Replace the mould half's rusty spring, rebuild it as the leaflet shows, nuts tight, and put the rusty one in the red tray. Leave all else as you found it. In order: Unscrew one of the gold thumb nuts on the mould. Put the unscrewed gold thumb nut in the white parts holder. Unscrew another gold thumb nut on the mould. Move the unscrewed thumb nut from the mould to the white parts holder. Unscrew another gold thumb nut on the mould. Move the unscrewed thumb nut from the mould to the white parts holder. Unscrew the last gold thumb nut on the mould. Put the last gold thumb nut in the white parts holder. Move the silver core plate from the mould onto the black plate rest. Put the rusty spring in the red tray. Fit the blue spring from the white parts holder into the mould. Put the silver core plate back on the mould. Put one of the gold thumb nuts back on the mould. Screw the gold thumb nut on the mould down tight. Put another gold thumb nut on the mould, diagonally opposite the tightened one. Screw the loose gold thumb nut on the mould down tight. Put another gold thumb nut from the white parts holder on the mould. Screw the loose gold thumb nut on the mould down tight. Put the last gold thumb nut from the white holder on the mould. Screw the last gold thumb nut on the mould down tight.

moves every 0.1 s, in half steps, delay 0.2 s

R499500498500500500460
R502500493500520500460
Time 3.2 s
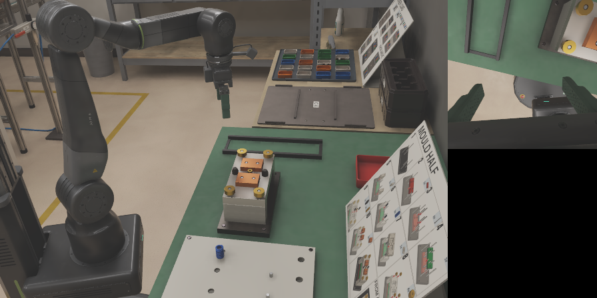C532 R490645532500600500513500401110e409568490

R508502487500552500460
R513504478502580499460
R518508467502598499460
R520512460500606500466
R525514456500608500500
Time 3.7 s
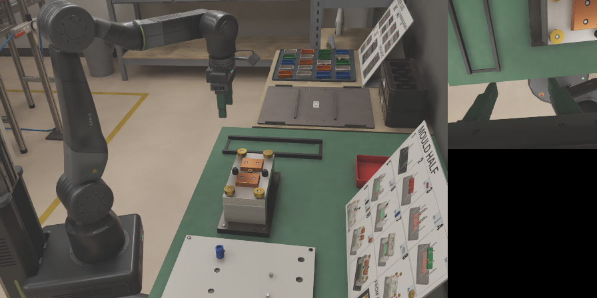C532 R492646528500600500469500405070e410568490

R527518455500608500500
R524520455500608500500
R523524458500608500500
R522528459500608500500
R518532467500610500500
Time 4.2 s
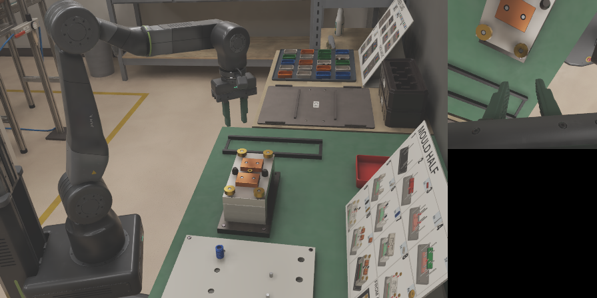C532 R499651515500600500401500487036e414569489

R512532476500610500500
R508528487500600500500
R502520493499586498500
R500512497499558498500
R499504498500526500500
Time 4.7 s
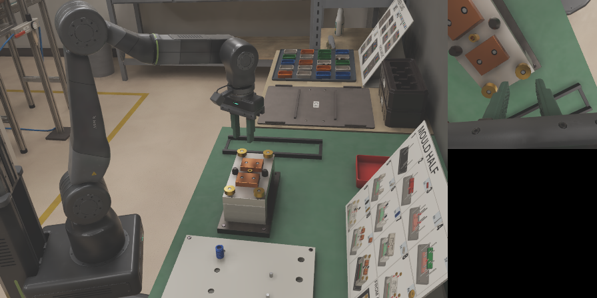C532 R503659510500600500432500573036e418570490

hold
hold
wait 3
R497498500
hold
hold
